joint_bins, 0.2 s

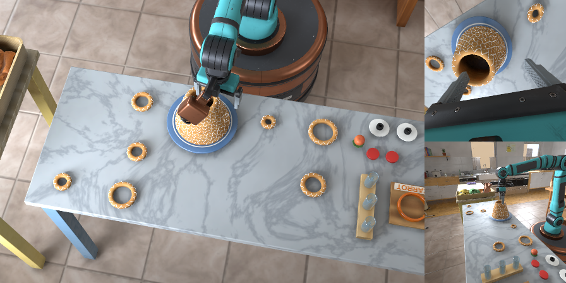R joints -5 4 96 0 79 8, 699 52 190, 0 0 -100, 5 100 0, 110. Camera 1485 315 1620, -41 -15 -90, -33 95 -1

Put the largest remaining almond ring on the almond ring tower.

116 126 128 128 129 140 255
